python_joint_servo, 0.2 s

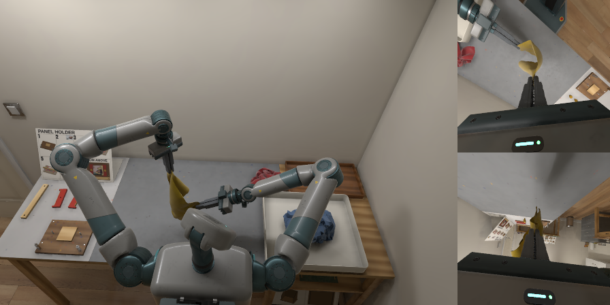R joints 111 33 -126 130 -51 -4 -39, 450 75 195, 0 89 -45, -100 1 1, 3. L joints 132 40 -99 108 -54 98 -66, 485 193 402, 0 1 -100, -71 70 0, 3. Torso joints 653. Base. Camera -355 -85 1349, 71 2 -70, 5 -100 2
right.servo_j([1.933, 0.568, -2.204, 2.276, -0.891, -0.065, -0.681])
right.gripper.move(0.003)
left.servo_j([2.308, 0.696, -1.728, 1.888, -0.942, 1.708, -1.155])
left.gripper.move(0.003)
torso.move(0.653)
base.move(0.000, 0.000, 0.000)

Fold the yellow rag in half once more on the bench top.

right.servo_j([2.142, 0.523, -2.314, 2.290, -0.831, 0.051, -0.629])
right.gripper.move(0.000)
left.servo_j([2.308, 0.735, -1.780, 1.985, -0.963, 1.637, -0.951])
left.gripper.move(0.006)
